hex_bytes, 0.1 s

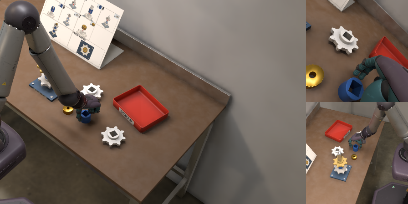R -88 1282 1092, 0 100 0, 59 0 81, 56, tips 15 11 124, 24 83 125, 7 83 126, -10 40 66, -21 39 60. Camera 1320, 11 73 68, 99 -15 0

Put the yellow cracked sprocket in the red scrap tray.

8077FD7B9800800800698800800800800800800800800800800800800800800800
